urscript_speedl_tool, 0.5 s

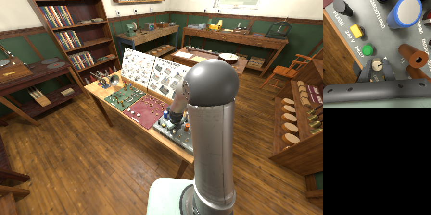R 81 639 396, 0 100 1, 86 0 52, 25. Head 5 46. Camera 717, 0 72 70, 100 0 0

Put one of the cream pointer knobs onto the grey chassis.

speedl(in_tool([0.000, 0.000, -0.006, 0.01, -0.01, 0.00]), a=5)
rq_move(169)
set_head([0.00, 0.00])
